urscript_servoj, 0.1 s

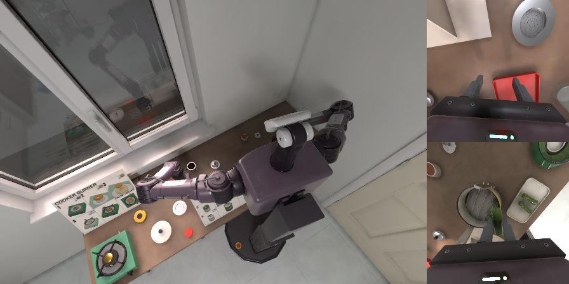R joints 69 57 -105 129 -66 -32 24, 288 -174 944, 6 5 -100, -72 -69 -7, 20. L joints 72 71 -121 94 -42 -9 106, 349 409 840, 0 0 -100, 9 100 0, 66. Torso joints 879. Base. Camera -168 274 2118, 51 -10 -85, -33 -94 -8
servoj([1.2013, 0.9873, -1.8368, 2.2599, -1.1579, -0.5567, 0.4145]) # right
rq_move(209) # right
servoj([1.2648, 1.2347, -2.1168, 1.6487, -0.7413, -0.1546, 1.8529]) # left
rq_move(103) # left
set_torso([0.879])
set_base([0.000, 0.000, 0.0000])

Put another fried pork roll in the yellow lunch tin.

servoj([1.2170, 0.9036, -1.7864, 2.2167, -1.2203, -0.5279, 0.6353]) # right
rq_move(214) # right
set_base([0.000, 0.000, 0.0002])
